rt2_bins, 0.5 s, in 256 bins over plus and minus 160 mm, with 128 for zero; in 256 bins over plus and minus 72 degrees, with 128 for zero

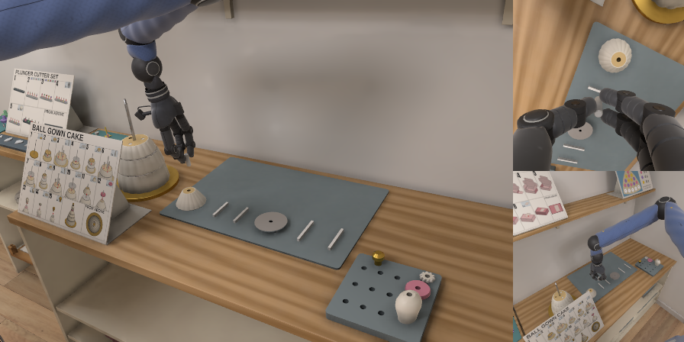R 710 -279 213, 13 -13 -98, 94 34 8, 4, tips 0 -14 176, 15 10 178, -15 14 178. Base. Camera -149 -1113 788, 72 49 -49, 52 -85 -10

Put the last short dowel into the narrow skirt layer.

0 137 223 141 128 129 133 253 128 128 128 128 128 128 128 128 128 128 128 128
